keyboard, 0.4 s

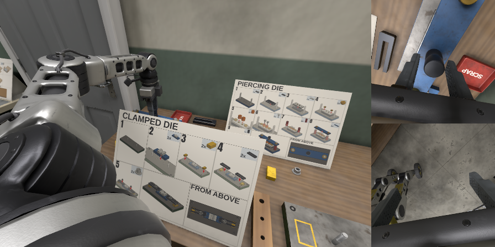R 493 149 -286, 0 100 0, 62 0 -79, 110. L -142 367 615, 0 100 1, 16 -1 99, 42. Base. Head 52 36. Camera 519, 0 58 81, 100 0 0

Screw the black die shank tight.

L> e5 x42
